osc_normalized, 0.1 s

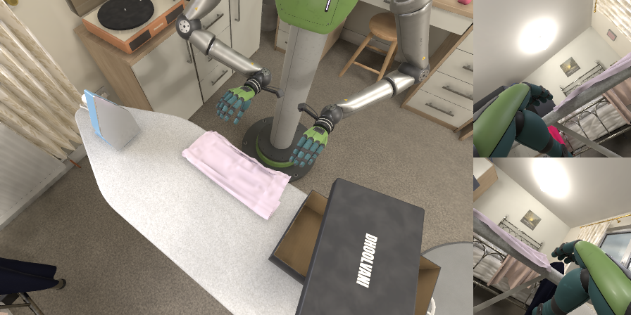R 463 -83 868, 84 -9 -54, 53 -6 84, 94, tips 15 -7 124, 21 101 125, 4 103 125, -13 104 122, -28 103 103. L 497 184 867, 85 -9 -52, -52 4 -85, 96, tips 15 10 124, 21 -100 125, 4 -103 125, -13 -104 122, -28 -102 103. Camera 900 217 1588, -39 -25 -89, -51 86 -2

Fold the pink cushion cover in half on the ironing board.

[0.027, -0.004, -0.001, -0.003, -0.042, -0.001, -0.44, 0.000, 0.018, 0.001, 0.000, -0.019, 0.001, 0.000, -0.019, 0.000, 0.000, -0.017, 0.000, 0.000, 0.000, 0.000, 0.025, -0.005, -0.002, -0.006, -0.041, 0.000, -0.56, 0.000, -0.018, 0.000, 0.000, 0.013, -0.001, 0.000, 0.021, 0.000, 0.000, 0.020, 0.000, 0.003, 0.010, 0.006]
